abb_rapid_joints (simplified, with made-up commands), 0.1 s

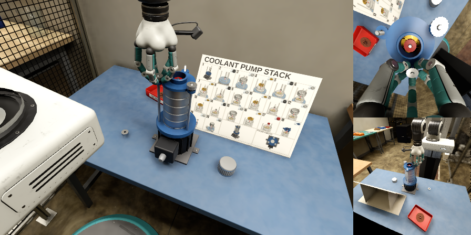R joints 7 8 134 0 37 -165, 426 -41 308, 0 0 -100, -93 38 0, 25, tips 0 -20 148, 20 -6 147, 12 17 147, -12 17 147, -19 -6 147. Torso joints 805. Base. Camera 34 -304 584, 66 33 -68, 48 -88 3
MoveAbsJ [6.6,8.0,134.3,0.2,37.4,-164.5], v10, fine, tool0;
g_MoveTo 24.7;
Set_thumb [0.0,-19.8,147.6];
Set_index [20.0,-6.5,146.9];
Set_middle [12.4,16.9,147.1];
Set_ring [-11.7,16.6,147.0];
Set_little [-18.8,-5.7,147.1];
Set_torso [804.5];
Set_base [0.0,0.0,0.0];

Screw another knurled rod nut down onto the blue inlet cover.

MoveAbsJ [6.7,8.2,134.0,0.3,38.1,-151.2], v20, fine, tool0;
g_MoveTo 9.1;
Set_thumb [0.0,-14.8,144.6];
Set_index [15.0,-4.5,143.9];
Set_middle [9.4,12.9,144.1];
Set_ring [-8.7,12.6,144.0];
Set_little [-13.8,-4.7,144.1];
Set_base [-0.1,-0.2,0.0];
